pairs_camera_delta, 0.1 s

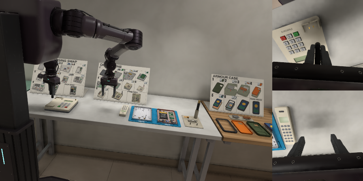R -192 27 1337, -10 94 34, -99 -11 4, 66. L -572 19 1309, -10 93 35, -89 -24 40, 13. Base. Camera 1400, 9 -93 -34

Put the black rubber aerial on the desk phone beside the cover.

R: position x=+0 y=+0 z=+0 rotation rx=+0.0 ry=+0.0 rz=-0.1 | L: position x=+25 y=-4 z=+15 rotation rx=+0.5 ry=-3.7 rz=-1.5 grip=-4 | base forward=+0 left=+0 turn_left=+0.0
